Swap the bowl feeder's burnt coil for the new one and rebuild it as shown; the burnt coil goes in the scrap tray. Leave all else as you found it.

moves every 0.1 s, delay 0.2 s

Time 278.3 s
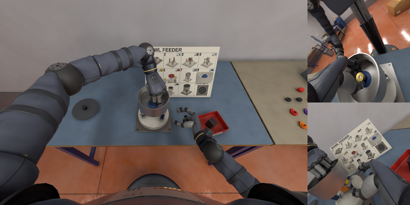C555 R528638328418531547550501587046t515517624i524577626m506577625r490540566l479539559e601617218 L500628344501600499475501597021t514472624i524435625m506436624r490457556l478458551e444566317 E500555

hold
L498500500501503501500t502482495i499509498m499506498
Lt502480494i499510497m499507497
Lt502483495i499509497m500506498
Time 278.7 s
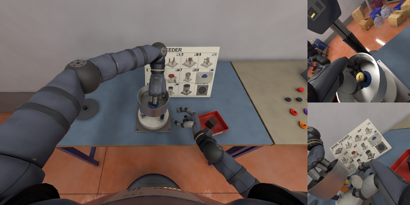C555 R528638328417531547550501587046t515517624i524577626m506577625r490540566l479539559e601617218 L500628344501600499506501600021t514471624i524435625m506436624r490457556l478458551e450565317 E500555

L499500500t501492498i499504499m500503499
L499500500500499500500t500501500i499500500m501500500
L499500500500491500500t500502500i500498500m500498500e493499501
L499500500500478500500t500502500i500497500m500497500
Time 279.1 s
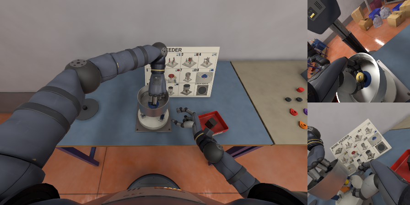C555 R528638328417531547550501587046t515517624i524577626m506577625r490540566l479539559e601617218 L500628344500600499504501600023t514473624i524434625m506435625r490457556l478458551e450565317 E500555

L499500500500465500500t500503500i500496500m500496500e465502499
L499500500500456500500
L499499500500452500500t500503500r500500501l500500501
L499499499501450499500t501502500i500499500m500498500r500500503l500500503e447500492
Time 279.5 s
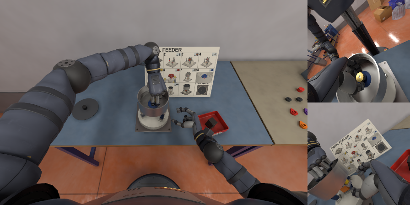C555 R528638328417531547550501587046t515517624i524577626m506577625r490540566l479539559e601617218 L500628344499600500460500592030t514476624i524431625m506431625r490457556l478458551e438566317 E500555

L500499499501450499500t501501500r500501504l500501503
L500499499500450499500r500502507l501502505
L500500500500453499500l500501503e462491488
L501499500501458499500r500500503l500500503e472480492
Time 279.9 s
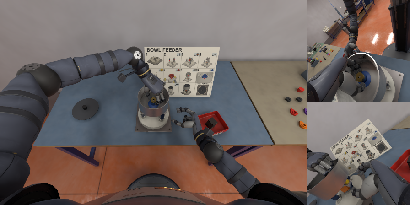C555 R529638328417531547550501587046t515517624i524577626m506577625r490540566l479539559e602617219 L500628344499600500405499532033t515477624i524430625m506430625r490459562l479460555e417565313 E500555

L501499500501462499500r500500502l500500502
L501499499500466499500r500500502e488475497
L500500499500469499500e495480499
L500500499500470500500l500500501e495493498
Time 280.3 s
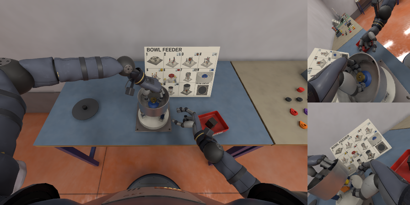C555 R529638328417531547550501587046t515517624i524577626m506577625r490540566l479539559e602617219 L500628344499600500402499483033t515477624i524430625m506430625r490459565l478460558e408556310 E500555

L500500499500469500500
L500500500500467500500
L501499501500465500500l501501501
L501500501501461500500
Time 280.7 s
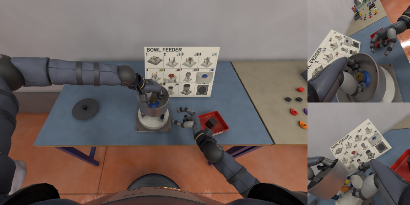C555 R529638328417531547550501587046t515517624i524577626m506577625r490540566l479539559e602617219 L500628344499600500420499440033t515477624i524430625m506430625r490459566l478460559e406556310 E500555

L501500501501455500500
L501500500501451500500
L501500500500450500500e538517511
L500500500500455501500
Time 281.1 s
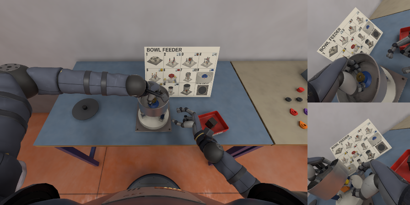C555 R529638328418531547550501587046t515517624i524577626m506577625r490540566l479539559e602617219 L500628344500600500472500404033t515477624i524430625m506430625r490459566l479461560e414565312 E500555

L500500500500462501500
L500500499500476501500
L500500499500490501500
hold
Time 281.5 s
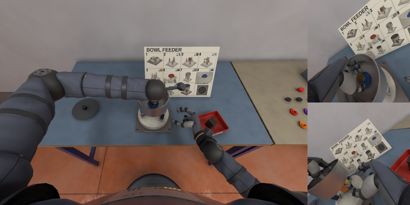C555 R528638328417531547550501587046t515517624i524577626m506577625r490540566l479539559e601617218 L500628344500600501526500404033t515477624i524430625m506430625r490459566l479461560e426571314 E500555

hold
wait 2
Lt500495500i500506500m500505500
L499500500500502500500t500488500i500512500m500511500
L499500500500511500500i500512500m500511500
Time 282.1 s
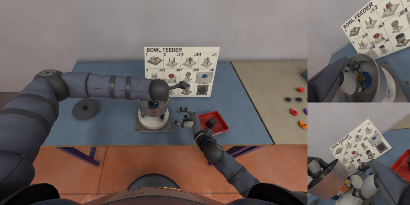C555 R528638328417531547550501587046t515517624i524577626m506577625r490540566l479539559e601617218 L500628344499600501528501404032t515477624i524430625m506430625r490459566l479461560e427571314 E500555

L500500500500521500500t501500500i500501500m500504500e482490498
L500501500499534500500t501491497i499503498m500502498r500500499l500500499
L499502499499545500500t501482494i498506497m500505496r500500497l500500497
L499501499500550500500t501476491i498510496m500508495l501500497e462483489
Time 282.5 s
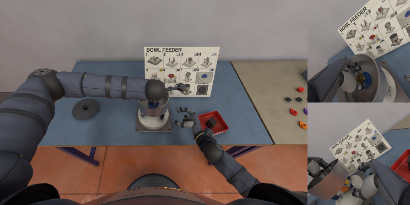C555 R528638328417531547550501587046t515517624i524577626m506577625r490540566l479539559e601617219 L500628344499600500506500400023t516474625i524436626m506436626r490459566l479461560e420567313 E500555

L499500500500550499500t500478492r500500497
L499500500500545499500t500478493i498512496m499511496r500500497l501499497e480477494
L499500501500539499500t499479493e491471499
L499500501499536500500r500500497
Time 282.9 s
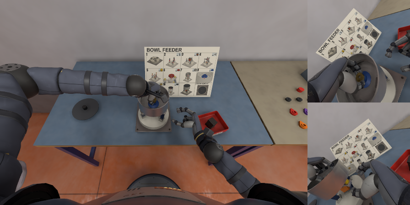C555 R529638328417531547550501587046t515517624i524577626m506577625r490540566l479539559e601617219 L500629344499600500438500422020t517471624i524436625m507435624r490460563l479461556e408559310 E500555

L499500501499532500500r500500497l500500498
L499500501500529499500
L499500502500528499500
L499500502500530500500r500499498l500499498
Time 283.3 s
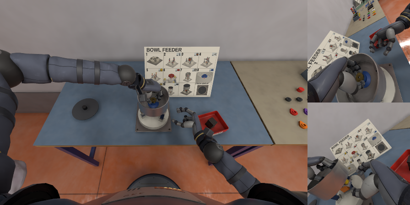C555 R528638328417531547550501587046t515517624i524577626m506577625r490540566l479539559e601617219 L500628344499600500407499462020t516471624i524436625m506435625r490460559l479460553e408551311 E500555

L500500501500534500500e508521502
L501500501499536500500
L501500501499541500500t499479493r499499499l500499499
L501500500499547500500e536514511
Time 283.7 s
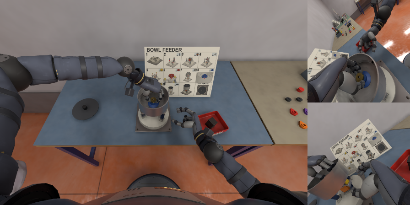C555 R529638328418531547550500587046t515517624i524577626m506577625r490540566l479539559e601617219 L500629344500600501400500509020t516471624i524436625m506435625r490459557l479459551e412559312 E500555

L501500500499551500500
L501500500499552500500t499479493r500499499
L501500500500551500500e553500510
L501500500500551501500
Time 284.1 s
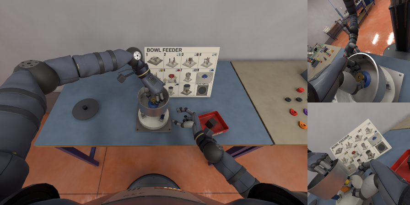C555 R529638328418531547550501587046t515517624i524577626m506577625r490540566l479539559e601617218 L500629344500600500430500571020t516471624i524436625m506435625r490458556l478458551e429564316 E500555

L502500499499546501500
L502500499499537501500
L501499499500523501500e524495501
hold
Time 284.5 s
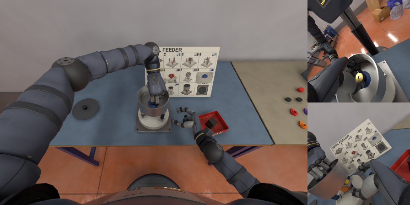C555 R528638328417531547550501587046t515517624i524577626m506577625r490540566l479539559e601617218 L500628344501600500492500600020t515471624i523437625m506435625r490457556l478458551e448563318 E500555

hold
L501500499499501500500
hold
L501499499500500500500
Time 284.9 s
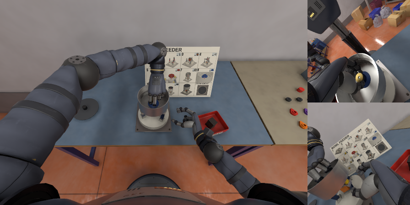C555 R529638328418531547550501587046t515517624i524577626m506577625r490540566l479539559e602617218 L500628344500600500506500600020t515471624i523437625m506435625r490457556l478458551e451562318 E500555

Lt498479493i499511497
Lt498482495i499509498m500509497
Lt499492498i499504499m500504499
L502500499500498500500t501500500i499499500m500499500
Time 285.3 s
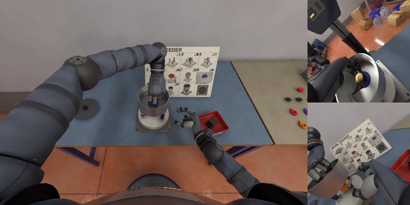C555 R529638328417531547550501587046t515517624i524577626m506577625r490540566l479539559e602617218 L500628344500600500506500600020t515471624i524437625m506435625r490457556l478458551e451562318 E500555

L502500499500488500500t501501500i500497500m500498500
L501500499500476500500t501503500i500497500m500497500
L500500499500464500500t500503500i500496500m500496500e465501500
L499500500500455500500m500497500
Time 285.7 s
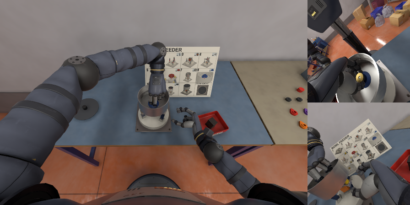C555 R528638328417531547550501587046t515517624i524577626m506577625r490540566l479539559e601617218 L500628344500600500494500600025t515474624i524434626m506433625r490457556l478458551e446563318 E500555

L498499500500451500500t500502500
L499500500500450499500i500498500r500502502l500501501e448501491
L499499500501450499500r500502506l500502505
L499499500501450500500m500499500r500501505l500502504e455489488
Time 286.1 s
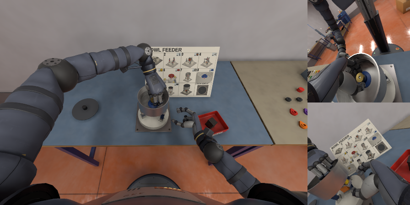C555 R529638328417531547550501587046t515517624i524577626m506577625r490540566l479539559e602617218 L500628344499600500433500574031t515477624i524431626m506430625r490458556l478458551e426564316 E500555

L500499499500454499500i500499500r500500504l501501506
L500500499500460499500r500500502e476476493
L500500500501464499500r500500502l501500504
L500499501501469500500r500500502l500500502
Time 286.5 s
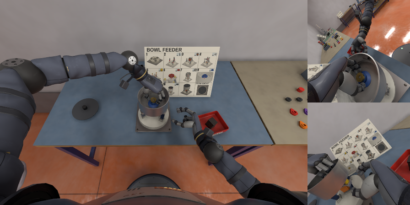C555 R529638328417531547550501587046t515517624i524577626m506577625r490540566l479539559e602617219 L500628344499600500401499513033t515477624i524430626m506429625r490459561l478461556e411557312 E500555

L500500499500473500500r500500502
L500500499500475500500r500500502l500500501e501482500
L500500499500475499500r500500502e495506498
Re499498500 L500500499500471500500e489530495
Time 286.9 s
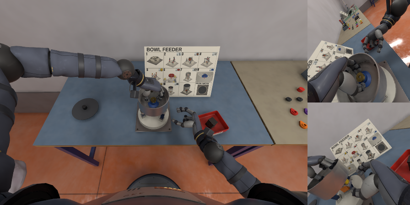C555 R528637328417531547550501587046t515517624i524577626m506577625r490540566l479539559e602617219 L500628344499600501405499468033t515477624i524429626m506429625r490459564l478461559e410545312 E500555

L500500500500466500500e491542494
L500500502500461500500
L500500502501456500500
L501499501501452500500
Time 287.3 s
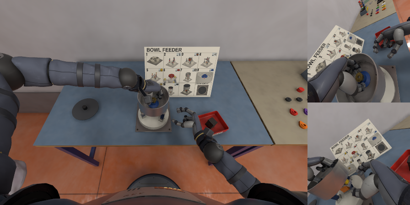C555 R529638328418531547550500587046t515517624i524577626m506577625r490540566l479539559e602617219 L500628344500600499435499424033t515477624i524429626m506429625r490459566l479461560e408560310 E500555

L501500500500450500500e534519510
L501500500500452501500
L500500500500459502500e538508510
L500500500500470501500e530500508
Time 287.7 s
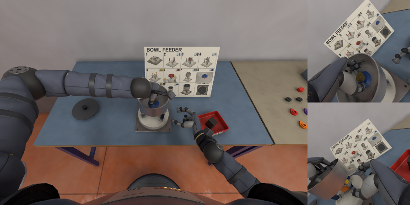C555 R529638328417531547550501587046t515517624i524577626m506577625r490540566l479539559e602617219 L500628344501600500501500400033t515477624i524429626m506429625r490459566l479461560e420568313 E500555

L500500500500485501500
hold
hold
hold
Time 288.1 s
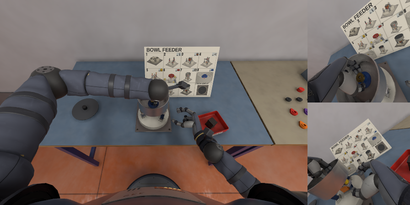C555 R528638328417531547550501587046t515517624i524577626m506577625r490540566l479539559e601617219 L500628344500600500528500404033t515477624i524429626m506429625r490459566l479461560e427568315 E500555

R490504506 Lt500498500i500503500m501502500
R480508512 L500501500500502500500t500489500i500512500m501511500
R476508513 L499501500500510500500t500488500i500513500m500512500
R478507512 L499500500500521500500t500489500i500503500m500508500
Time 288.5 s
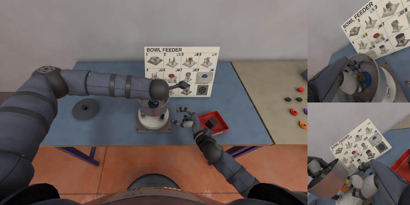C555 R525639329417531547550501587046t515517624i524577626m506577625r490540566l479539559e598620222 L500628344500600500528500404031t515476624i524431626m506430625r490459566l479461560e427568315 E500555

R483506509 L500500499500534500500t501493498i499503498m499501498l500500499
R488504506 L500501499500545500500t501484494i498507496m500505496r500500497l500500497e463485491
R493502503 L499501499500550500500t501478491i498512496m500509495l501500497
R498501502 L499500499499550500500i498511496r500500497e469480490
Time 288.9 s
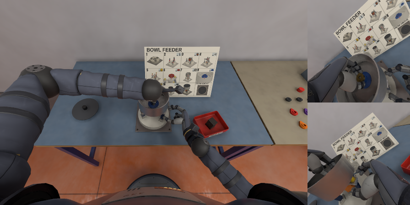C555 R517642334417531547550501587046t515517624i524577626m506577625r490540566l479539559e591624226 L500628344499600500489500401022t516472625i524435626m506434626r490459566l478461559e416564313 E500555

L500500499499545500500t500478493i498513496m500512496r500500497l501499498e480476494
L500500499500539499500t500479493l501500498e493472499
L500500499500535499500r500500497l500500498
L500500500499531499500r500500497l500500498
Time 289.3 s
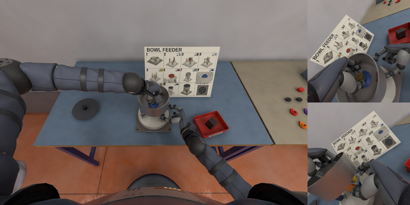C555 R516643335417531547550501587046t515517624i524577626m506577625r490540566l479539559e591624226 L500629344499600500428499431021t516471624i524436625m506434625r490459562l479460556e408554310 E500555

L500500500499528500500
L500500500500527500500r500499497l500499498e500510500
L500500500500528500500e498528498
L499499500500532500500
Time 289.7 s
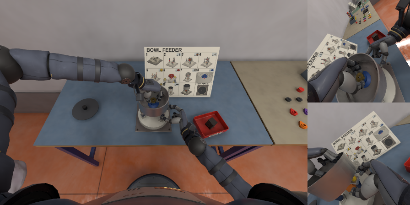C555 R516643335417531547550501587046t515517624i524577626m506577625r490540566l479539559e590624226 L500628344499600500403499475020t515471624i525436625m506435625r490459558l479460553e409551311 E500555

L500500500500535499500r499499499l500499499
L500500500500540500500
L500500500500546500500e534515511
L500500500500550500500
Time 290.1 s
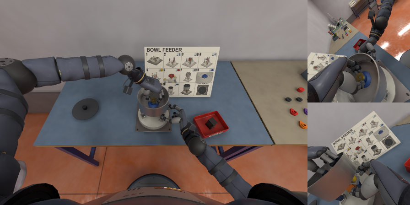C555 R516643335418531547550501587046t515517624i524577626m506577625r490540566l479539559e591624226 L500628344500600500404500527020t515471624i525436625m506435625r490458557l478459552e413562312 E500555

L500500500500551500500e548503512
L500500500500551501500
L500500500500551501500
L500500500500547501500e550493504
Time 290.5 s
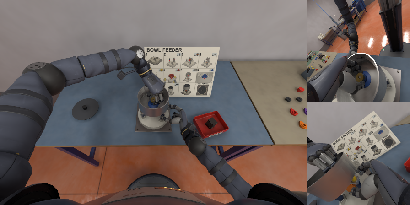C555 R516643335418531547550501587046t515517624i524577626m506577625r490540566l479539559e591624226 L500629344501600500440501580020t515471624i525436625m506435625r490458557l478458552e433565317 E500555

L500500499501540501500
L500500499501528501500
L500499500501513501500
hold
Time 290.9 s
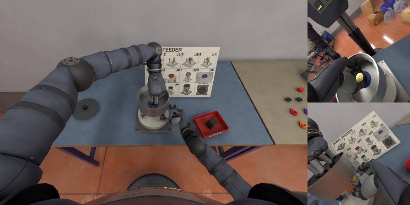C555 R516643335417531547550501587046t515517624i524577626m506577625r490540566l479539559e590624226 L500628344501600499503501600020t516472624i525437625m506435625r490458557l478458552e449563318 E500555

L499500500
hold
Rt500505500i500494500m500495500 Lt500488497i499506499m500506498
Lt500499500i500500501m500501500
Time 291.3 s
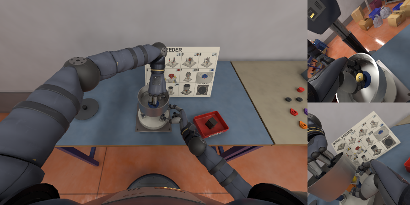C555 R516643335417531547550501587046t515517624i524577626m506577625r490540566l479539559e591624226 L500628344500600500506500600021t516472624i525437625m506435625r490458557l478458552e450563318 E500555

Ri500494500m500495500 L499500500500492500500t500502500i500499500m500499500
Rt500504500i500494500m500495500 L499500500500479500500t500502500i500497500m500497500
Ri500494500m500495500 L500500500500468500500t500503499i500496499m500496499
R499500500t500504500i500494500m500495500 L500500501500461500500t500504500i499495500m500495500r500500502l500501501e462502498
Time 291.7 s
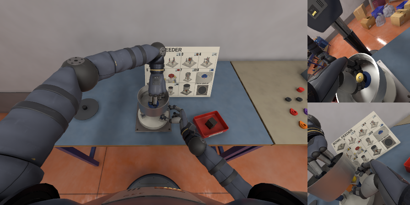C555 R516643335417531547550501587034t515522624i524570626m506571625r490540566l479539559e590624226 L500628344500600500492500600025t515474625i525435626m507433626r490458557l478458552e446564318 E500555

Rt500504500i500494500m500495500 L499500500500457500500m500497500r500500504l501502503
Rt500504500i500494500m500495500 L499500499500455500500t500501500r500501503l501502504e452500493
Rt500504500i500493499m500495500 L500500499500455499500r500501506l501501505
Rt500504500i500499499m500495500 L500499500501456499500
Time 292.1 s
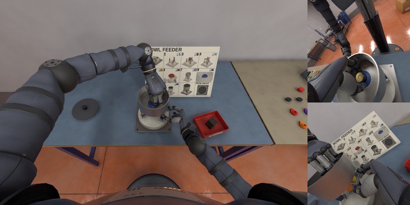C555 R516643335418531547550501587022t515526624i524563626m506564625r490540566l479539559e591624226 L500629344499600500429499570033t515478624i524430626m507429625r490459560l479461555e429565316 E500555

Rt500502500m500495500 L500500500501456499500r500501505l500500504e461492489
Ri499497500m500499500 L500500500500456499500r500500502l500500502
Rt501511497i498491498m500495497r500500499l500500499 L500499499500459499500r500500502
Rt502521493i498486496m499491495r500500497l501500497 L500499499501465499500e485477496
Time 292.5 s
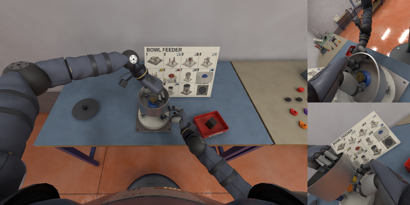C555 R516642335418531547550500587020t515527625i524563626m506562626r490540566l479539559e591624226 L500629344499600500402499519032t515477624i524430626m507429625r490460565l479461559e412561312 E500555

Rt503528489i497483493m499487493 L500499499501477499500
Rt503527490i497484494r500500497l501501497 L501499499500490499500
Rm500486494r500500497l501501497
Ri497485495r500500497
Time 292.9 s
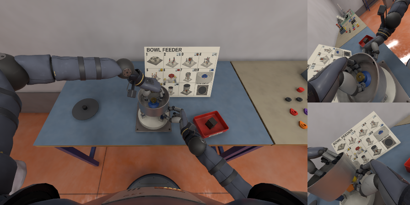C555 R516642335418531547550500587014t515532623i524559625m506561625r490540563l479539556e590624226 L500628344500600501401501483032t515477624i524430626m507429625r490459566l479461559e408554311 E500555

Rr500500497l500500498
Rr500500497l500500498
Lt500497500i500505500m500505500
L499500500t500489500i500506500m500511500
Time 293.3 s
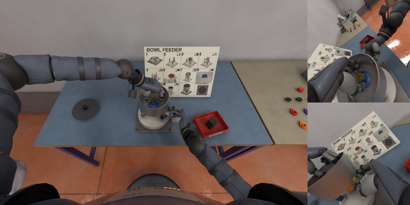C555 R516642335418531547550501587013t515531624i525559626m507560625r491540559l479540553e590624226 L500628344500600500401501483032t515477624i524430626m507429625r490459566l479461559e408554311 E500555

Rr499501498l500501499 L499500500500502501500i500507500
L499500500500510500500t500497500i500507499m500501499
L500501500500520500500t500497499i499505499m500503498r500500499
Rr500501499l500501499 L499501500500532501500t500490497i498507498m499506497r500500497l500500498
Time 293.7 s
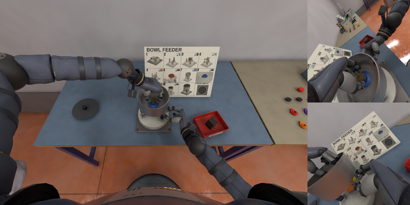C555 R516642335418531547550501587013t515531624i525559626m507560625r490541557l479541552e590624226 L500628344500600501401500490023t515473625i525434626m507435627r490459566l479461559e408556311 E500555

L499501500500541501500t501487496i498507497m499507497l501500497
L500501500499546500500t501489497i499507498m500506498r500500497e533512510
Rr500502499 L500500500499547500500t501488497i499508498m500506498r500500497l501499498
L500500500500547500500t501487496m500506498l501499498
